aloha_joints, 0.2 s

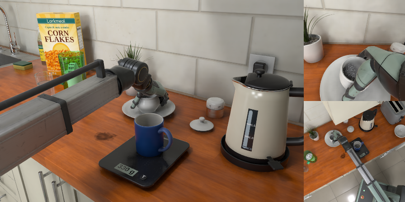R joints 40 94 155 155 8 -49 32, 741 -506 37, 44 21 -88, 43 -90 0, 96, tips 14 -14 122, 21 104 125, 4 99 125, -13 97 122. Torso joints 561. Camera -170 -433 450, 91 -9 -41, -11 -99 -2
[0.696, 1.638, 0.155, 0.155, 0.132, -0.852, 0.558, 1.00, 0.014, -0.014, 0.122, 0.021, 0.104, 0.125, 0.004, 0.099, 0.125, -0.013, 0.097, 0.122, 0.561]

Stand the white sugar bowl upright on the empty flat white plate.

[0.701, 1.669, 0.156, 0.156, 0.135, -0.886, 0.557, 0.98, 0.015, -0.008, 0.124, 0.021, 0.104, 0.126, 0.004, 0.095, 0.125, -0.013, 0.094, 0.122, 0.561]
